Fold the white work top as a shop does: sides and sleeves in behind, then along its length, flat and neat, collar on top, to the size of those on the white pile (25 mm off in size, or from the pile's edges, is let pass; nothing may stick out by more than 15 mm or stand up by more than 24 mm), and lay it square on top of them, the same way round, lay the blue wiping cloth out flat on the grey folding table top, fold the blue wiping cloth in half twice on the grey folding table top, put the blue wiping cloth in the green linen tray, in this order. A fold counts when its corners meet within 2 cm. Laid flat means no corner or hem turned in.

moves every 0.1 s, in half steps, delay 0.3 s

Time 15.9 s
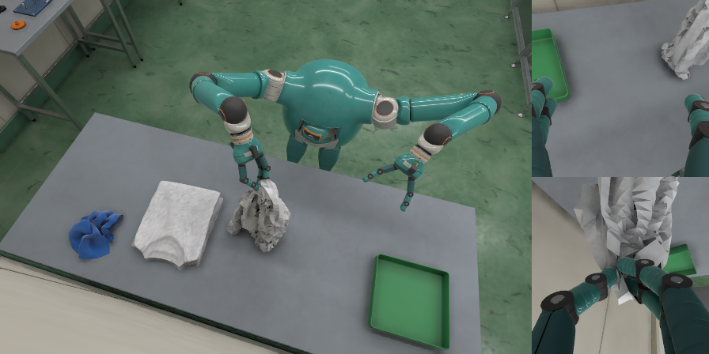C562 R493704349527582449575515564000t500489647i512505647m488508648e446692436 L599729353448571452424488564126t500575645i512426647m488426647e689701424

hold
hold
hold
R504480499495502496500
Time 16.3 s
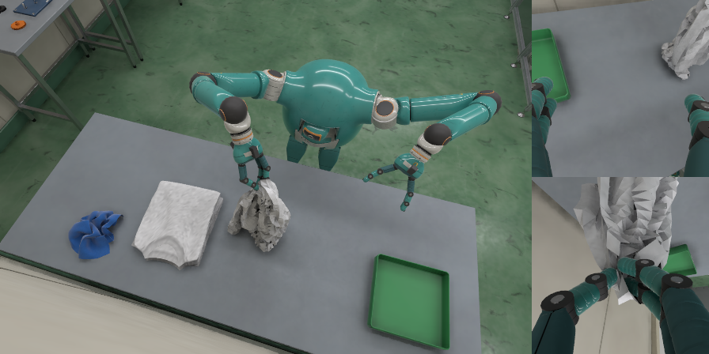C562 R493704349527582449575515564000t500489647i512505647m488508648e446692436 L599729353448571452424488564126t500575645i512426647m488426647e689701424

R512456499492502491500
R520430501488504489500
R526412499486506486500
R529404497484506484500
R529404497483504482500i500477487
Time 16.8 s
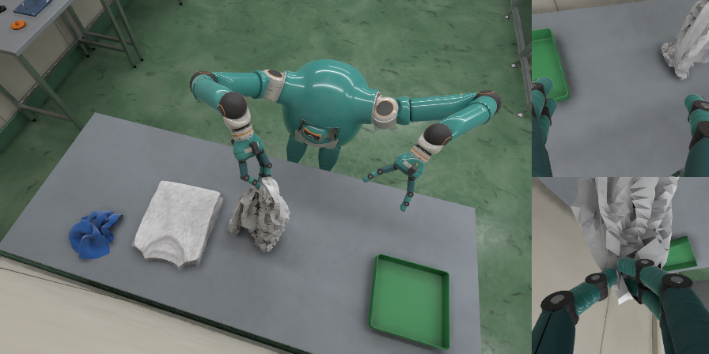C562 R495698349529579446577514563000t500489647i512505647m488508648e446691436 L599729353448571452424488564126t500575645i512426647m488426647e689701424

R531406499483506482500
R529406500483506482500e526468502
R531404499484506484500
R528404498483506485500
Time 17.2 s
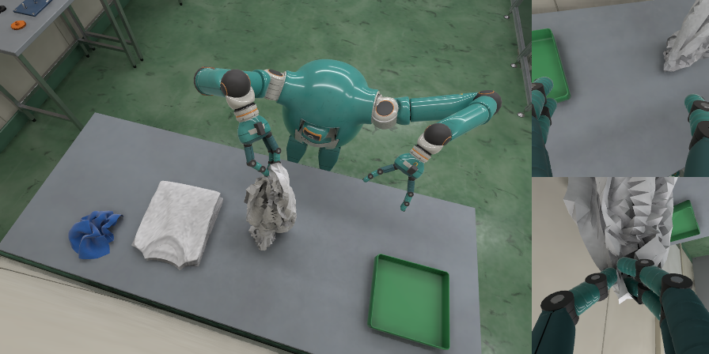C562 R501677348536568437580512558000t500489647i512505647m488508648e451685435 L599729353448571452424488564126t500575645i512426647m488426647e689701424

R529404500482506483500
R528406498483506482500
R528406498483506482500
R529406500482506483500
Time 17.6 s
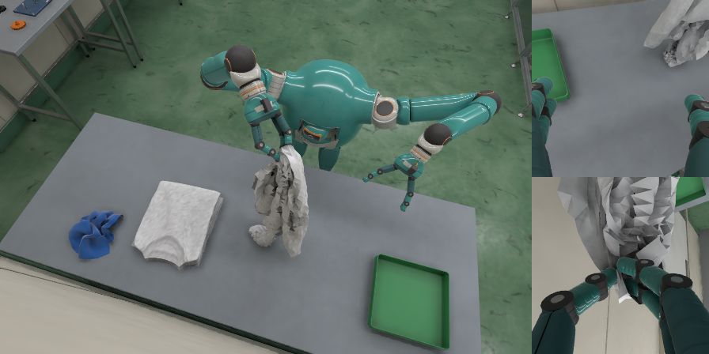C562 R507657348540556428584509553000t500489647i512505647m488508648e458678435 L599729353448571452424488564126t500575645i512426647m488426647e689701424

R529404500482506483500
R528408498484504484500
R523426499487504487500
R518448498489504491500
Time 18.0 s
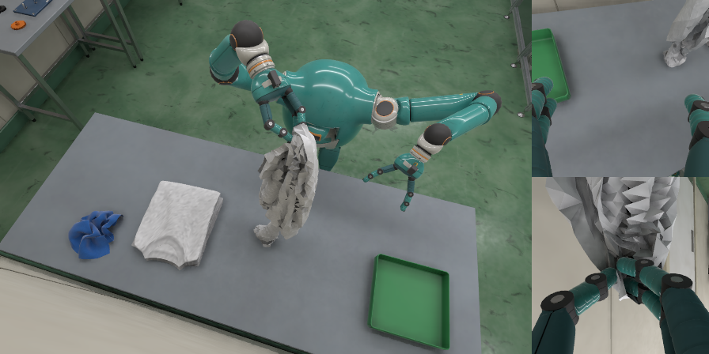C562 R514636347543542420587504549000t500489647i512505647m488508648e466672434 L599729353448571452424488564126t500575645i512426647m488426647e689701424

R509470499
hold
R498498501499500498500
hold
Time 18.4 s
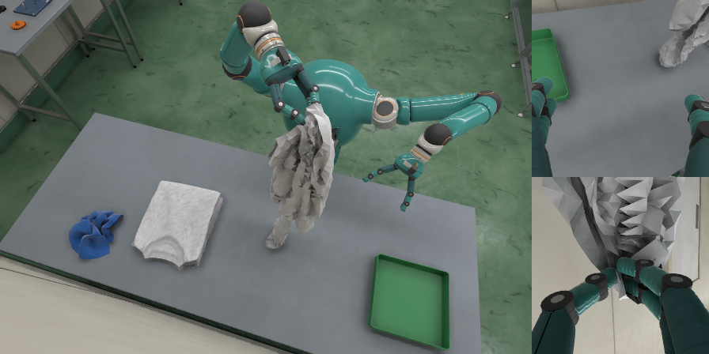C562 R518622347544532416588501547000t500489647i512505647m488508648e477666434 L599729353448571452424488564126t500575645i512426647m488426647e689701424

hold
hold
hold
hold
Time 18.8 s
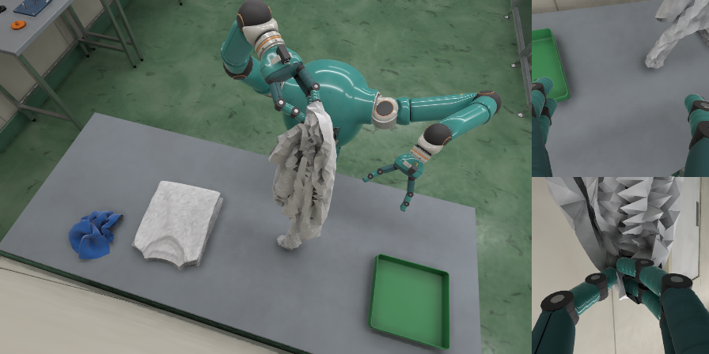C562 R518621347544531416588500547000t500489647i512505647m488508648e477666434 L599729353448571452424488564126t500575645i512426647m488426647e689701424

hold
hold
hold
hold
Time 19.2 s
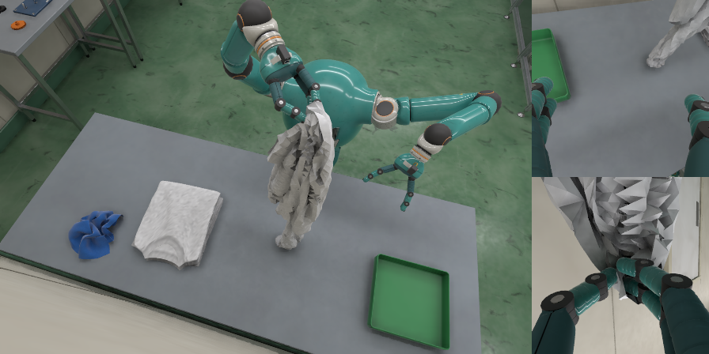C562 R518621347544531416588500547000t500489647i512505647m488508648e477666434 L599729353448571452424488564126t500575645i512426647m488426647e689701424

hold
hold
hold
hold
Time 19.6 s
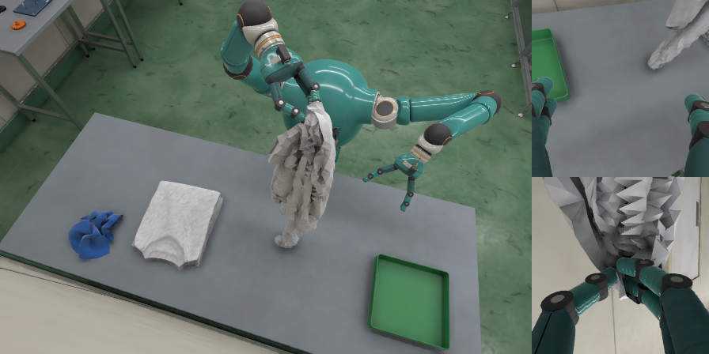C562 R518621347544531416588500547000t500489647i512505647m488508648e477666434 L599729353448571452424488564126t500575645i512426647m488426647e689701424

hold
hold
hold
hold
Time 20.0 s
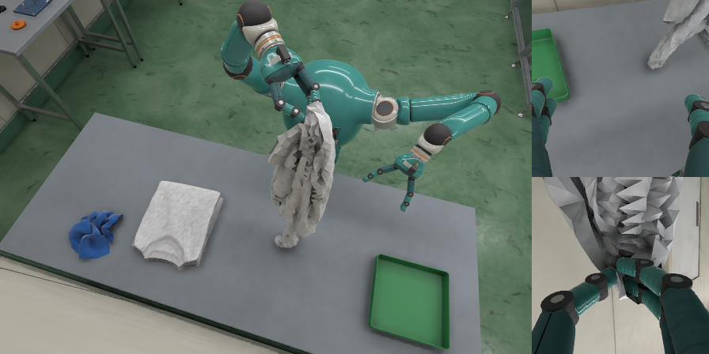C562 R518621347544531416588500547000t500489647i512505647m488508648e477666434 L599729353448571452424488564126t500575645i512426647m488426647e689701424

hold
hold
hold
hold
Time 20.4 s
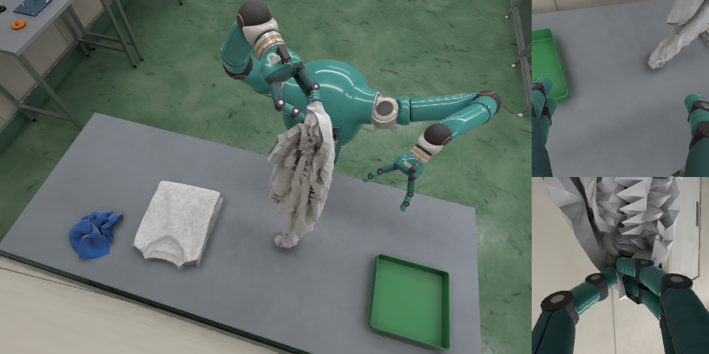C562 R518621347544531416588500547000t500489647i512505647m488508648e477666434 L599729353448571452424488564126t500575645i512426647m488426647e689701424

hold
hold
hold
hold
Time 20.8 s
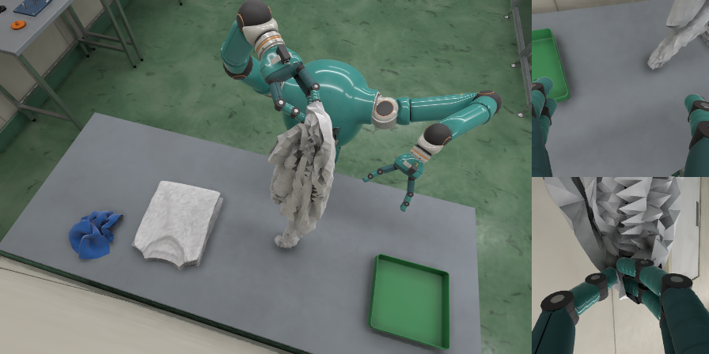C562 R518621347544531416588500547000t500489647i512505647m488508648e477666434 L599729353448571452424488564126t500575645i512426647m488426647e689701424

hold
hold
hold
hold
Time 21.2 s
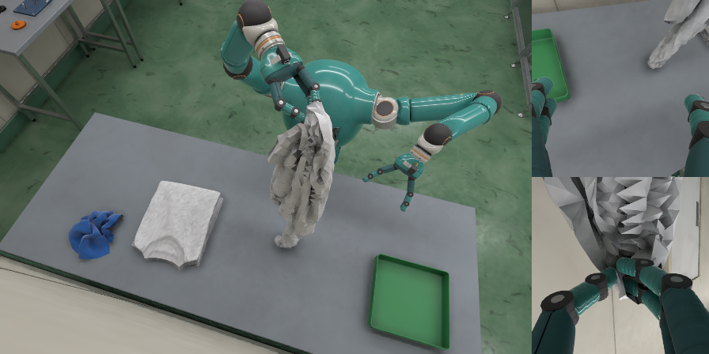C562 R518621347544531416588500547000t500489647i512505647m488508648e477666434 L599729353448571452424488564126t500575645i512426647m488426647e689701424

hold
hold
hold
hold
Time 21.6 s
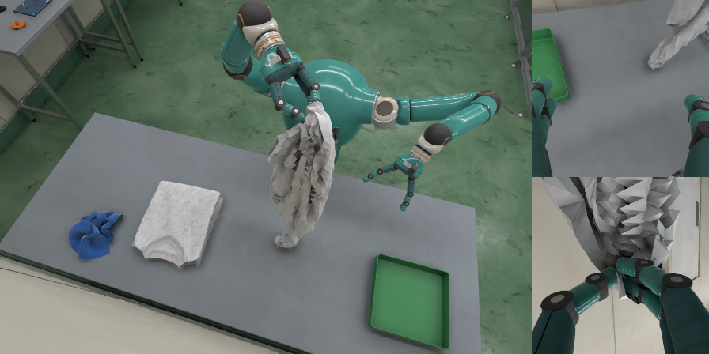C562 R518621347544531416588500547000t500489647i512505647m488508648e477666434 L599729353448571452424488564126t500575645i512426647m488426647e689701424

hold
hold
hold
hold
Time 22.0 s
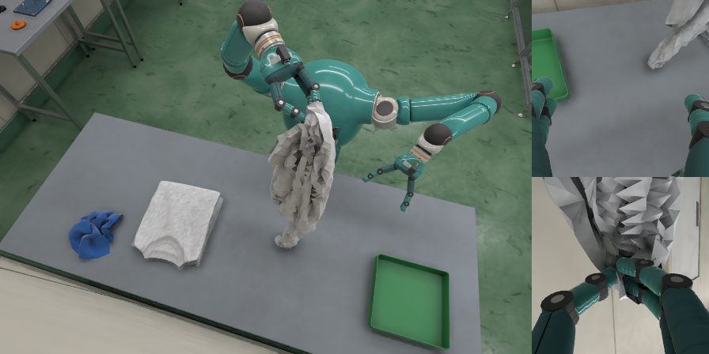C562 R518621347544531416588500547000t500489647i512505647m488508648e477666434 L599729353448571452424488564126t500575645i512426647m488426647e689701424

hold
hold
hold
hold
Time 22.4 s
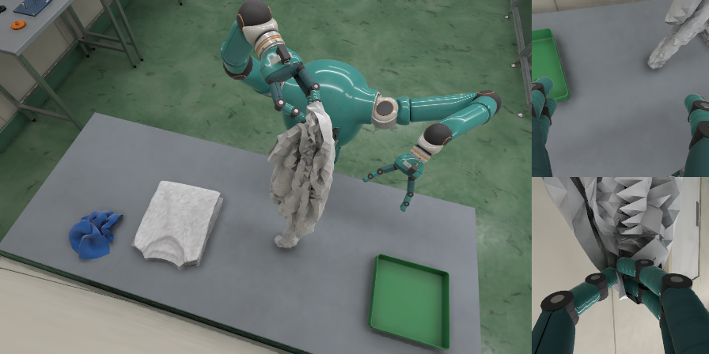C562 R518621347544531416588500547000t500489647i512505647m488508648e477666434 L599729353448571452424488564126t500575645i512426647m488426647e689701424

hold
hold
hold
hold
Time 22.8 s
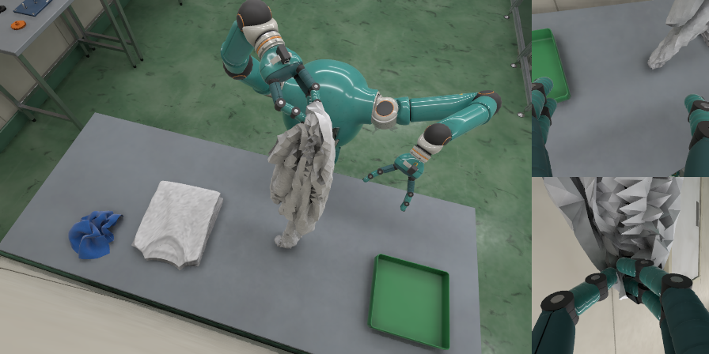C562 R518621347544531416588500547000t500489647i512505647m488508648e477666434 L599729353448571452424488564126t500575645i512426647m488426647e689701424

L500500500505496504500
L500502500511490509500
L497504499518484512500
L496506498521480517500
L494506499524478518500
L497506499524478518500
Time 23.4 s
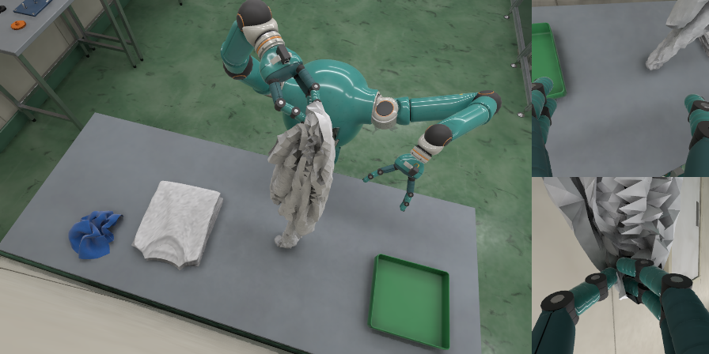C562 R518621347544531416588500547000t500489647i512505647m488508648e477666434 L599729353448571453421481559126t500575645i512426647m488426647e689701424

L497506499522478519500
L496504498523478520500
L496506498525478519500
L497506499524478518500
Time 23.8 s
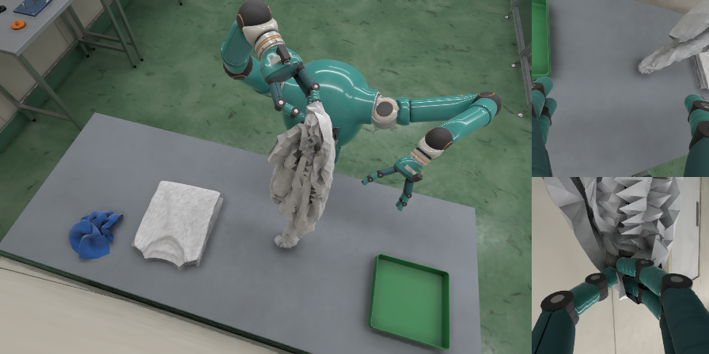C562 R518621347544531416588500547000t500489647i512505647m488508648e477666434 L598731353445572457417461541126t500575645i512426647m488426647e689701422

L497506499524478518500
L497506499524478518500
L497506499524480518500
L494506499522480519500
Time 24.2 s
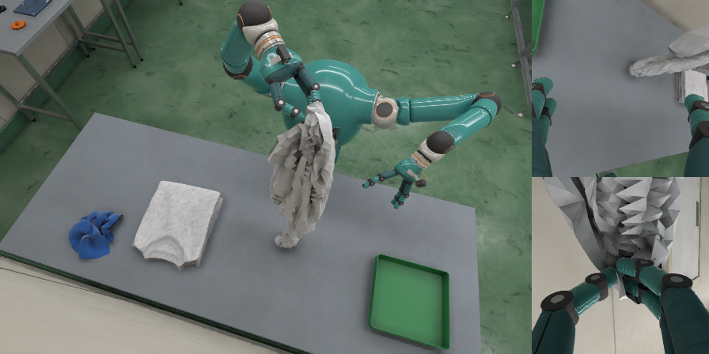C562 R518621347544531416588500547000t500489647i512505647m488508648e477666434 L597732353442571460419444518126t500575645i512426647m488426647e689701422

L494506499522478519500
L496506501524478518500
L497506499524478518500
L497506499523478520500
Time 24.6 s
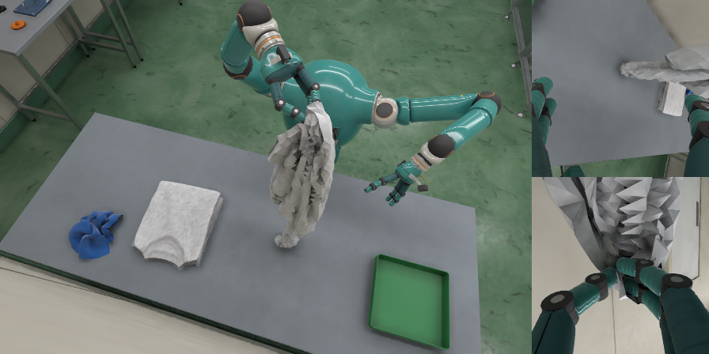C562 R518621347544531416588500547000t500489647i512505647m488508648e477666434 L596733353438569463427432495126t500575645i512426647m488426647e689701422

L496506501523478520500
L494508499524478518500
L494508499524480518500
L494506499524480518500
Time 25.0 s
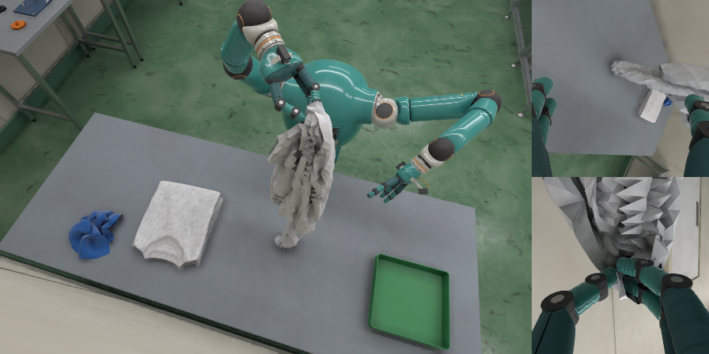C562 R518621347544531416588500547000t500489647i512505647m488508648e477666434 L595734352434567465440425471126t500575645i512426647m488426647e689700423

L493506500527480515500
L491506501529482514500
L490508499529482514500
L488508501529482514500
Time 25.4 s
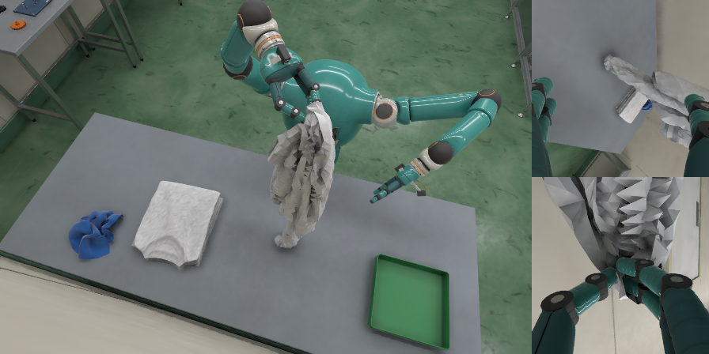C562 R518621347544531416588500547000t500489647i512505647m488508648e477666434 L594736352431564466456426449126t500575645i512426647m488426647e688699423

L488508501531482513500
L490508499531482513500
L490508499528482513500
L488508501529482514500
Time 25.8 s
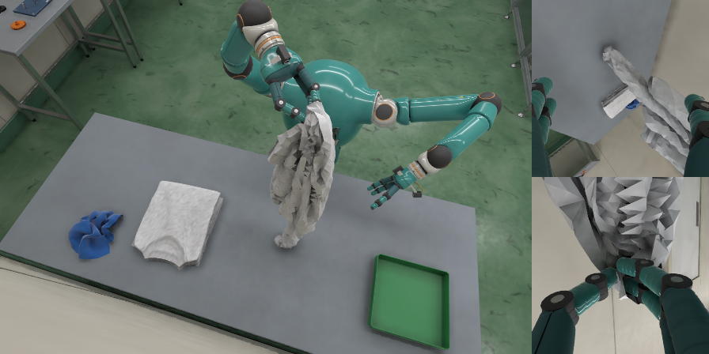C562 R518621347544531416588500547000t500489647i512505647m488508648e477666434 L591737352428563471472436429126t500575645i512426647m488426647e688700421

L489508502529482514500
L490508499529482514500
L490508499531482513500
L490508499531482513500
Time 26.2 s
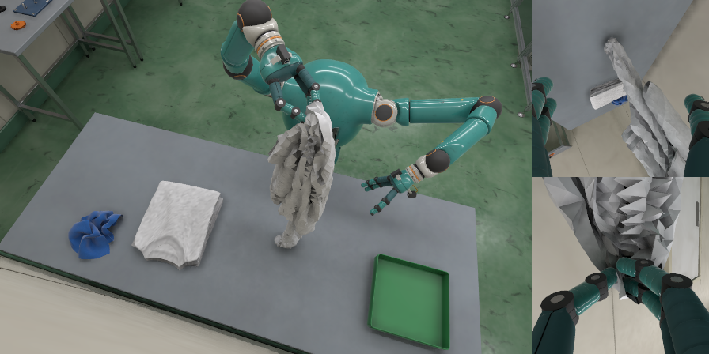C562 R518621347544531416588500547000t500489647i512505647m488508648e477666434 L589739353426562475489452413126t500575645i512426647m488426647e688701418

L491508501529482514500
L491508501529482514500
L489508502529484514500
L489510502528484513500
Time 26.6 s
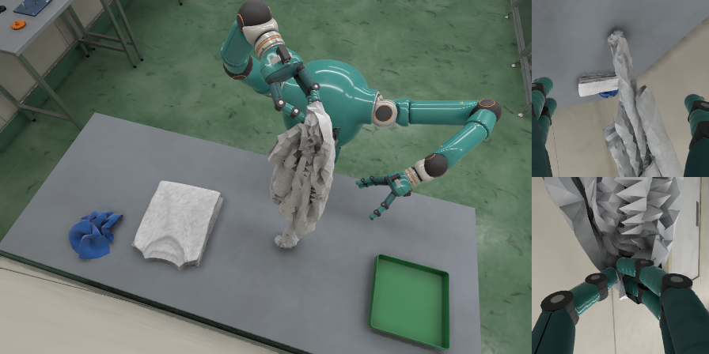C562 R518621347544531416588500547000t500489647i512505647m488508648e477666434 L587741352422559478506472404126t500575645i512426647m488426647e687703415

L493508500524486510500
L493506500517490508500
L496502501508494504500
hold
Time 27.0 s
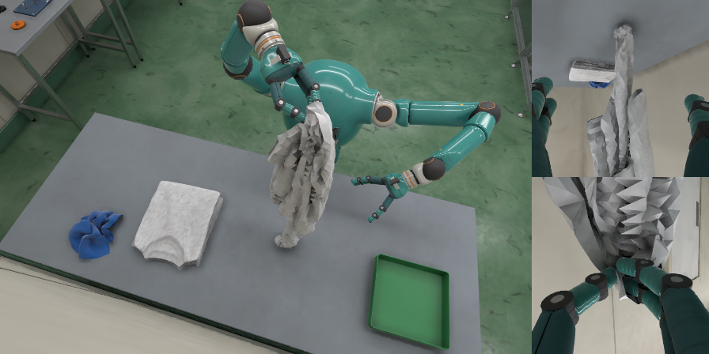C562 R518621347544531416588500547000t500489647i512505647m488508648e477666434 L584743353419556480520494402126t500575645i512426647m488426647e687704414

hold
hold
hold
hold
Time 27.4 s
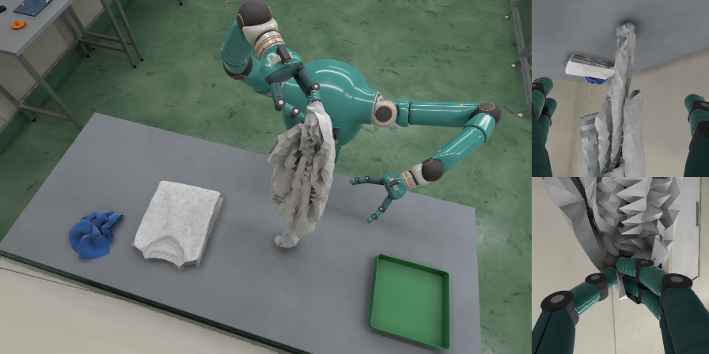C562 R518621347544531416588500547000t500489647i512505647m488508648e477666434 L584743353418554480523500403126t500575645i512426647m488426647e687704413

hold
L486500493499498503500t500497500i500503500m500503500
L470500484498494508500t500494503i500505502m500505502
L453504474496488512500t500497500i500503500m500503500
L440504468494486516500t500492499i500508499m500508499e490550442
L434502467493486519500t500492498i500510499m500510499
L432500467493486519500t500491499i500510499m500510499
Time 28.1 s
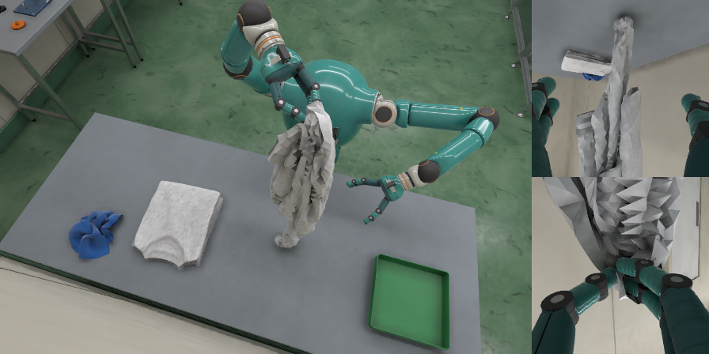C562 R518621347544531416588500547000t500489647i512505647m488508648e477666434 L580743350417551477526500404125t500571647i512429647m488429647e687707410

L438506469494486516500t500492500i500511500m500511500
L443502473494486516500t500493500i500510500m500510500
L446502474494488516500t500494500i500511500m500511500
L445506472495488513500t500494500i500505500m500505500
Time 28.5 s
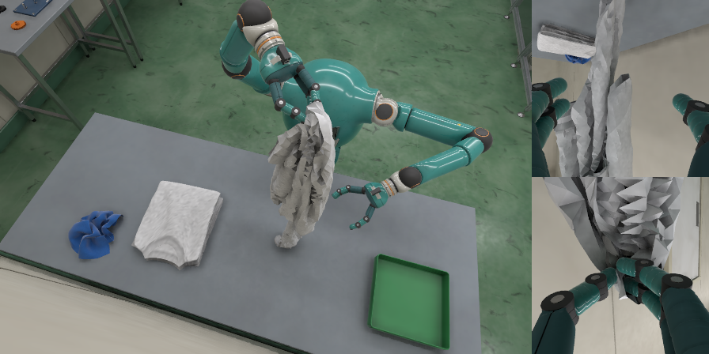C562 R518621347544531416588500547000t500489647i512505647m488508648e476665434 L565744343414539467536500407103t500561646i512441647m488441647e683718397

L445508469497490509500t500493500i500504500m500504500
L448510470t500500501
L449512474t500492501i500511500m500511500
L451516478t500497499i500501500m500501500
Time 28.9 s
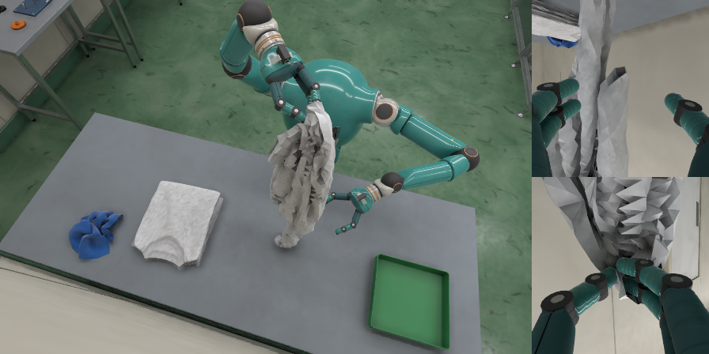C562 R518621347544531416588500547000t500489647i512505647m488508648e477665434 L553745337414529458544500410085t500553646i512452647m488452647e676729386

L458514480t500499499i500501500m500501500
L468510485t500500499i500496500m500496500
L482506491
L492502496
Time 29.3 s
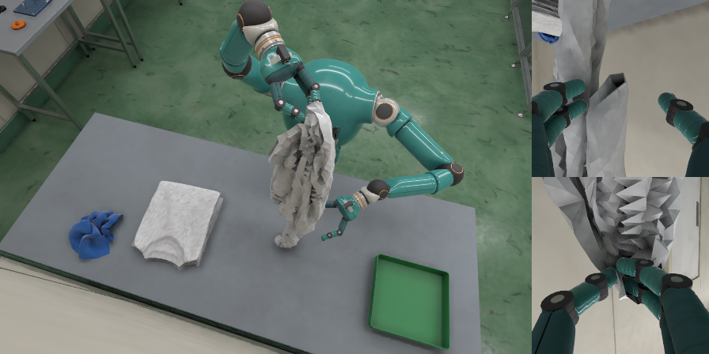C562 R518621347544531416588500547000t500489647i512504647m488508648e477665434 L542748331414528457545500410074t500548646i512457647m488457647e665740377

hold
hold
hold
hold
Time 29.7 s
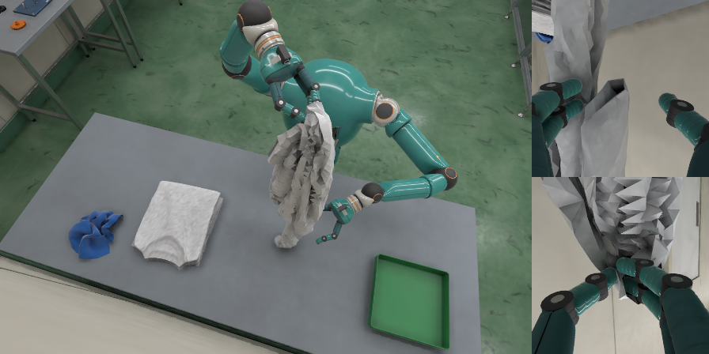C562 R518621347544531416588500547000t500489647i512504647m488508648e477665434 L539749329414528457545500411077t500548645i512454647m488454647e660743374

hold
hold
hold
hold
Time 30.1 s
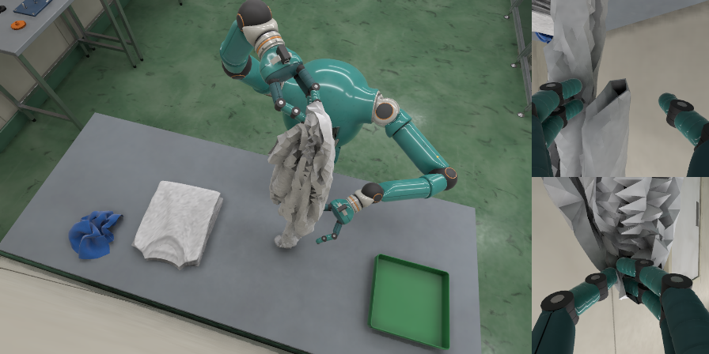C562 R518621347544531416588500547000t500489647i512504647m488508648e477665434 L539749329414528457545500411077t500548645i512454647m488454647e660743374

hold
hold
hold
hold
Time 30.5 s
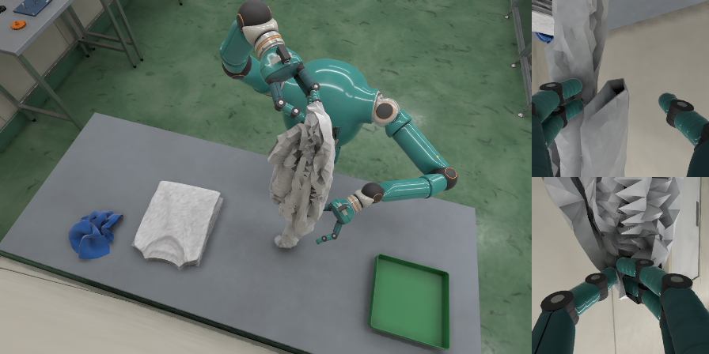C562 R518621347544531416588500547000t500489647i512504647m488508648e477665434 L539749329414528457545500411077t500548645i512454647m488454647e660743374

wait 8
Lt500497500i500502500m500502500
hold
Lt500488500i500508500m500508500
Lt500499500i500501500m500501500
Lt500489499i500509499m500509499
Lt500502500i500499500m500500499
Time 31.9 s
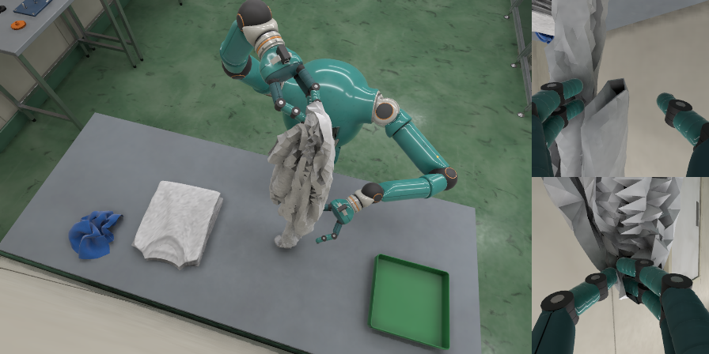C562 R518621347544531416588500547000t500489647i512504647m488508648e477665434 L539749329414528457545500411073t500545645i512456647m488456647e660743374

Lt500499500i500502500m500502500
L500498500t500496500i500505500m500505500
Lt500492500i500508500m500508500
L500496500t500488500i500512500m500512500
Lt500488500i500512500m500511500
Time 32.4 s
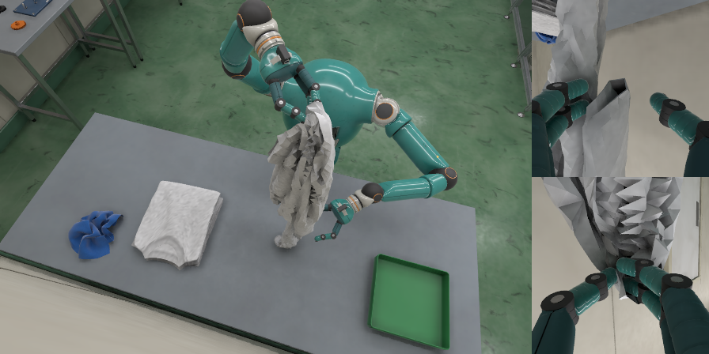C562 R518621347544531416588500547000t500489647i512505647m488508648e477665434 L539749329414528457545500411062t500539645i512460647m488461646e660743374

L500496500t500488500i500512500m500511500
Lt500495500i500505500m500504500
L500498500t500495500i500505500m500504500
L500498500t500495500i500505500m500504500
